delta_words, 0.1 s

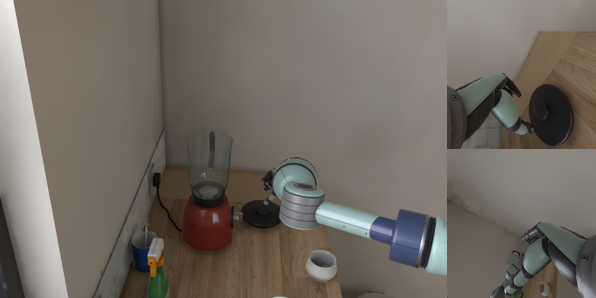R 827 478 1018, -97 -8 -24, -24 9 97, 96, tips 15 -12 123, 21 106 124, 4 106 125, -13 107 122. L 172 867 1276, -49 86 10, -12 4 -99, 45, tips 15 -6 124, 15 -88 125, 6 -44 74, -10 -40 67. Camera 1876, 1 48 88, 100 -3 0

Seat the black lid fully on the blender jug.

R near 1 tipaway 0t500500500 L left 3 down 11 tipaway 1 open 1t500501500m500500500r500501499
